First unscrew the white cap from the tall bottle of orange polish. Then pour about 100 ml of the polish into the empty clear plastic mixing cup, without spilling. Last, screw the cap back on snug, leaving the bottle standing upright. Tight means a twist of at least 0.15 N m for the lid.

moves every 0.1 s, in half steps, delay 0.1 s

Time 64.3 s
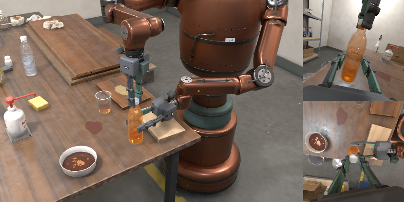C534 R486663497500600501560500580028e461607582 L486692497427501432432500573054e621675561

R502502500498610500500
R502502500500608498500
R502502500500608498500e498500502
R502502500498608500500
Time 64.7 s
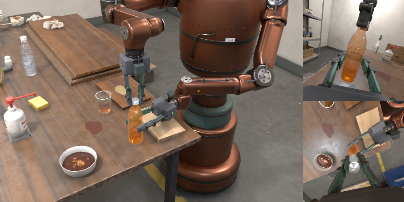C534 R486663497500600501595500532028e461607582 L486692497427501432432500573054e621675561

R502502500498608500500
R502502500498610500500
R500502500498610498500
R500502500498610498500
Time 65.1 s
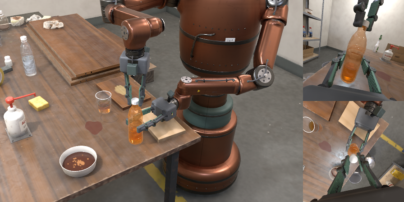C534 R486663497500600500597500474028e460607582 L486692497427500432432500573054e621675561

R500502500498608500500e498498500
R502502500500606500500
R502502500500602500500
R502502500498596500500
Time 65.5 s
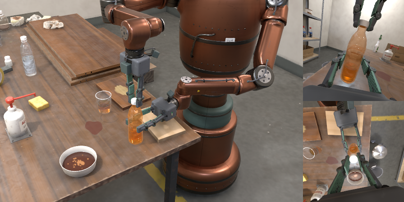C534 R486663497500600501567501425028e460607582 L486692497427500432432500573054e621675561

R500502500498588500500
R500502500498578500500
R500502500498568500500
R500502500498556500500
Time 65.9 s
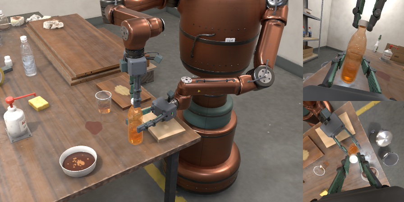C534 R486663497500600500527500404029e460608582 L486692498426500433433500574054e621675561

R500502500500546500500
R500502500500534498500
R502502500500526498500e500494500
hold
